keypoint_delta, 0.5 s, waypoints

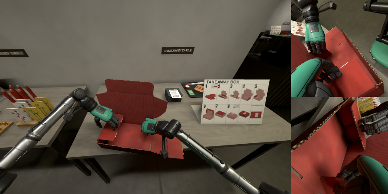R 24 538 352, 9 85 51, -98 -1 19, 0, tips 15 43 123, 20 55 126, 1 51 124, -13 48 122, -27 48 109. L -207 481 332, -5 100 1, -99 -5 13, 62, tips 15 -9 124, 21 -86 125, 4 -87 125, -12 -85 121, -28 -88 109. Base. Head -5 35. Camera 1368, 0 63 78, 100 -1 0

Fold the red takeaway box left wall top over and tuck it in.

R501508500501502498501502499t505537478i499475488m503490494r501495498l500500500 L516499500499495499468502503t500493500i500509500m500508500r500508500l500507500 B500500500
